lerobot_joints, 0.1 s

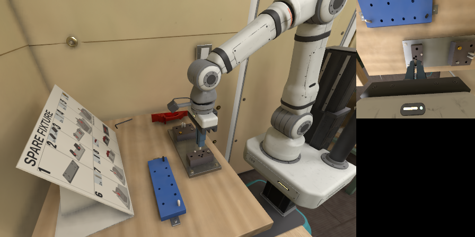R joints 6 5 116 0 60 2, 465 -44 108, 0 0 -100, -15 -99 0, 5. Torso joints 399. Camera 722 318 473, -38 -76 -53, -89 46 -2
{"j1.pos": 6.2, "j2.pos": 4.6, "j3.pos": 115.7, "j4.pos": 0.0, "j5.pos": 59.8, "j6.pos": 2.2, "grip.pos": 5, "t1.pos": 399.4}

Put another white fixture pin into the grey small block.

{"j1.pos": 6.3, "j2.pos": 4.9, "j3.pos": 116.3, "j4.pos": 0.0, "j5.pos": 59.1, "j6.pos": 2.2, "grip.pos": 0, "t1.pos": 399.4}
